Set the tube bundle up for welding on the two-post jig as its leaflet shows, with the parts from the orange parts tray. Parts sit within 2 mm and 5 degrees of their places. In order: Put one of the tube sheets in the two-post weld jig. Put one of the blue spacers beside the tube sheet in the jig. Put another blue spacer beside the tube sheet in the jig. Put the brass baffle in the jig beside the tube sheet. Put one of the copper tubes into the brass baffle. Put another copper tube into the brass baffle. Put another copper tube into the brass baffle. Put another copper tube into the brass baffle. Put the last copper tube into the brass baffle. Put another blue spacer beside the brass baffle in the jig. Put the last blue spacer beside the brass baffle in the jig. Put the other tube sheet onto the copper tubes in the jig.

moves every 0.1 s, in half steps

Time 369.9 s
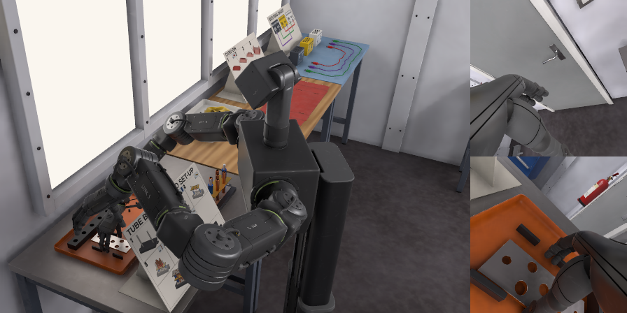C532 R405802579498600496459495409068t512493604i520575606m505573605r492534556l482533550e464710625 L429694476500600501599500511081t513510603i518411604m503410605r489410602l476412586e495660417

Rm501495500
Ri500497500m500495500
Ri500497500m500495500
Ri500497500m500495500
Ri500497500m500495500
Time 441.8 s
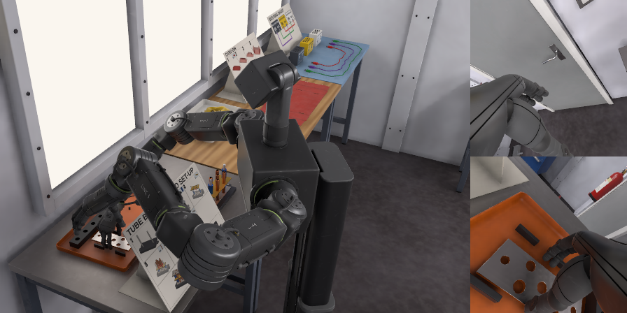C532 R406801582502600504463505407055t513502605i520570607m505569606r492534553l482534546e465709626 L429694477500600501599500511081t513510603i518411604m503410605r489410602l476412586e495660417

R507490516m500508499r500500502
R507492513499500501500
R504494507
hold
hold
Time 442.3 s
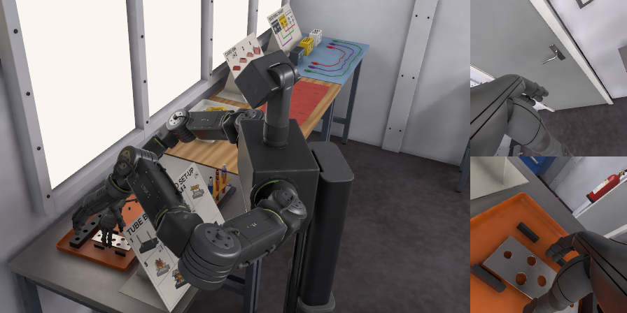C532 R407799584501600503463503407070t512497605i520580606m506581605r492534555l482533550e467709628 L429694477500600501599500511081t513510603i518411604m503410605r489410602l476412586e495660417

hold
Ri500501500m500499500
Rt500498500i498503500m499488498
Rt500495499i495506499m498467485
Rt500493499i494507499m499461469
Rt500494499i495505499m501470461
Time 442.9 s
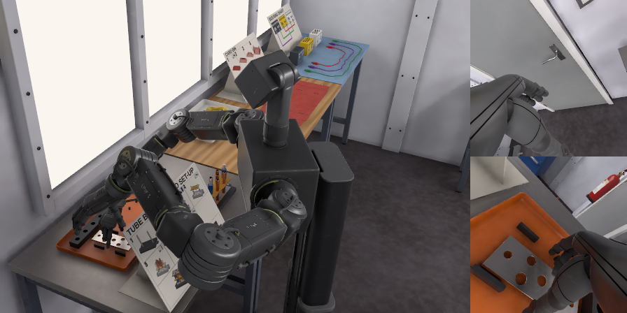C532 R407799584501600503462503407061t512492604i515587604m504544584r492534555l482533550e467709628 L429694477500600501599500511081t513510603i518411604m503410605r489410602l476412586e495660417

Ri497503499
hold
Rm500499496
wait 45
R501502499499500501500t500506501i500498501
R502506496496500501500t500508501i500495501
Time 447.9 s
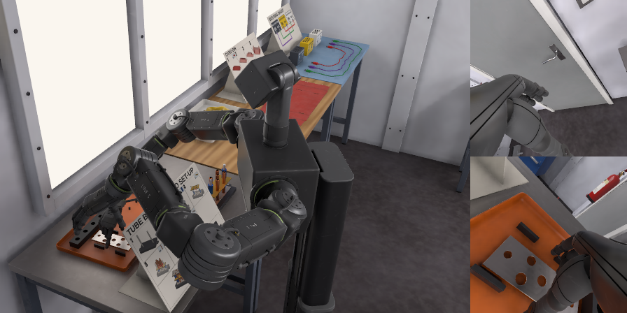C532 R407799584501600503463503407060t512490603i513588604m505537563r492534555l482533550e467709628 L429694477500600501599500511081t513510603i518411604m503410605r489410602l476412586e495660417

R502510493
R500510492496500501500t500503500i500495500
R502510493t500505501i500495501m500500499l500500499
R500508494t500500499i500498500
R502506496t500499500
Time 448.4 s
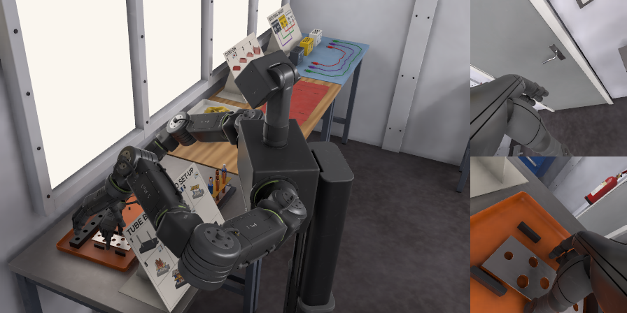C532 R407802583500600500462500407046t513500605i513580606m505537562r492534555l482533550e467712627 L429694477500600501599500511081t513510603i518411604m503410605r489410602l476412586e495660417

R500506497i500501499
R500504497l500500501
R500504494
R497504491
R496504487t500501500i499502500
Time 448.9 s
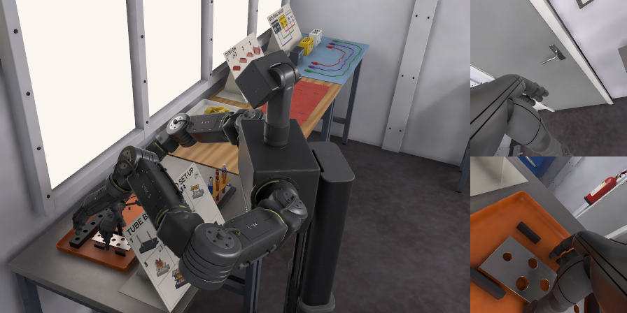C532 R406802582500600500462500407049t513496604i513580605m505537562r492534555l482533550e466712626 L429694477500600501599500511081t513510603i518411604m503410605r489410602l476412586e495660417

R495504486
R493504484
R493502484t500503500
R493502484t500504500
R493502484i501501500
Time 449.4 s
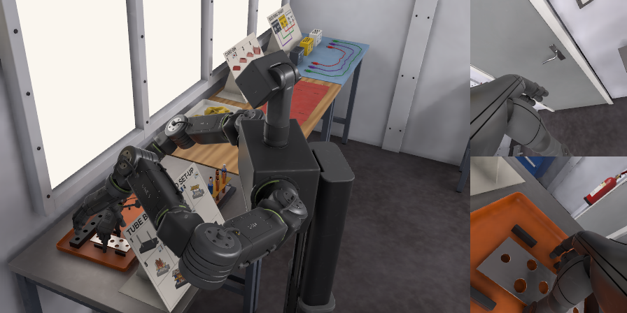C532 R405802580500600499462499407051t513496604i512581605m505537562r492534555l482533550e465713624 L429694477500600500599500511081t513510603i518411604m503410605r489410602l476412586e495660417

R493504484t500504500
R495504486
R497504489t499503501
hold
hold
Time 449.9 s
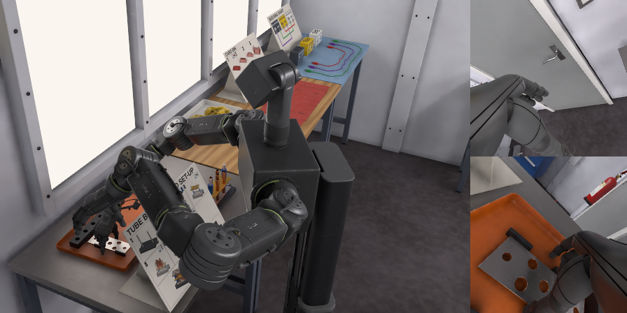C532 R403802577500600500462500407050t513496604i513582605m505537562r492534555l482533550e464713622 L429694477500600500599500511081t513510603i518411604m503410605r489410602l476412586e495660417

hold
Rt499504501
hold
R501504499t499505500i501500500
R503504500t500504501i500497501
R503502503t500509501i500492501m500500499r500500499l501500499
R506502506503500500500t500513501i500488501m500500497r500500497l501500498
R507502510504500499500t500514501i500486501
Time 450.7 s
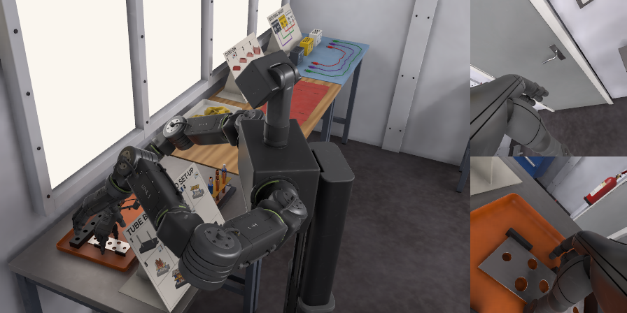C532 R403802578500600500462500407046t513499605i512579605m505537560r492534553l482533549e464713622 L429694477500600501599500511081t513510603i518411604m503410605r489410602l476412586e495660417

R507502510i501488501m500500497l501500498
R508502509504498499500m500500497r500500498l500500498
R508502509504498499500r500500498
R508502509m500500497r500500498l500500498
R508504512t501507500r500500498l500500498
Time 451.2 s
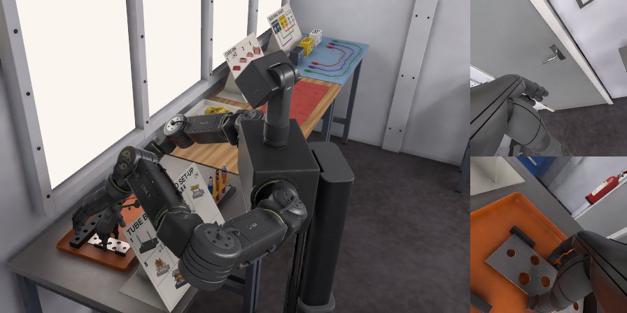C532 R404802579500600501463501407037t512506605i512575606m505537557r492534551l482533547e465712624 L429694477500600501599500511081t513510603i518411604m503410605r489410602l476412586e495660417

R508504512m500500498r500500498
R508504512m500500498r500500498l500501498
R508504512r500501498
R507504510m500501498
Rt500501500i501492500l500501499
